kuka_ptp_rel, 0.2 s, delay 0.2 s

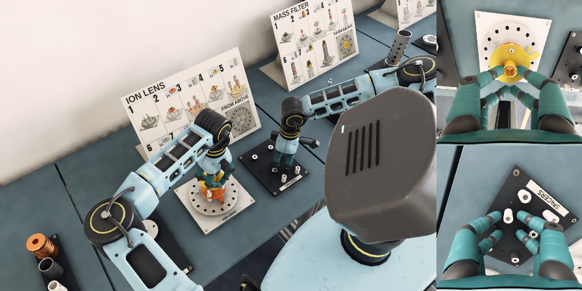R joints 100 57 -124 111 -94 64 108, 430 -254 27, 0 0 -100, -57 82 0, 23, tips 18 -20 131, 19 20 131, -19 20 131, -19 -20 131. L joints 84 16 -88 92 -96 91 -10, 448 1 122, 1 1 -100, 9 -100 -1, 16, tips 19 17 131, 19 -15 131, -19 -5 127, -19 7 127. Torso joints 729. Base. Camera 11 264 892, 54 -34 -77, -57 -82 -4

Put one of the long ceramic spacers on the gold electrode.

R: PTP_REL {A1 -0.01, A2 -0.02, A3 0.05, A4 -0.28, A5 0.15, A6 0.02, A7 -0.29}
R: GRIP(12.4)
R: SET_thumb({thumb_x 0.0, thumb_y 9.1, thumb_z 0.0})
R: SET_index({index_x 0.0, index_y -3.7, index_z 0.1})
R: SET_middle({middle_x 0.0, middle_y -4.3, middle_z 0.2})
R: SET_ring({ring_x 0.0, ring_y 9.1, ring_z 0.1})
L: PTP_REL {A1 -0.71, A2 0.08, A3 -0.57, A4 -0.05, A5 -0.70, A6 -0.76, A7 -0.07}
L: GRIP(1.6)
